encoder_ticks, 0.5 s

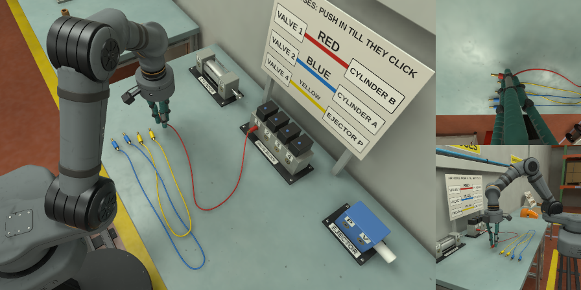R joints 15 -54 28 102 -15 59 -24, 493 192 52, 0 0 -100, 74 -67 0, 17. Torso joints 715. Base. Camera 282 -383 787, 34 45 -83, 82 -56 3
2219,1429,2363,3213,1873,2714,1769,17,715,0,0,2048

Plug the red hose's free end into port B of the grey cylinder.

2225,1415,2338,3235,1866,2676,1845,9,715,0,0,2048
